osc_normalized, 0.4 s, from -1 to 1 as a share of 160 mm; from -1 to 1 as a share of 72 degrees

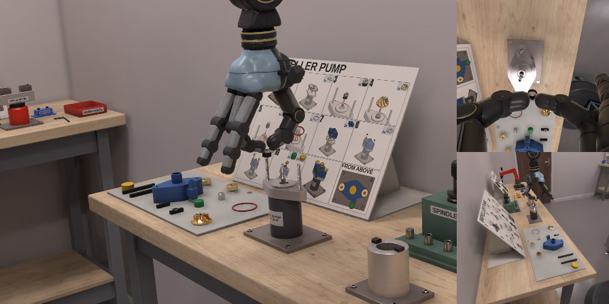R 658 -447 1017, 0 1 -100, -96 -27 0, 7, tips 0 -17 158, 30 100 175, 0 13 160, -30 108 170. Base. Camera 226 -1652 1334, 28 93 -24, 95 -31 -8

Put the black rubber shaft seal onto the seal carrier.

[0.131, -0.031, -0.086, 0.000, 0.000, 0.000, 1.00, 0.000, 0.000, 0.000, 0.000, 0.000, 0.000, 0.000, 0.000, 0.000, 0.000, 0.000, 0.000, 0.000, 0.000, 0.000]
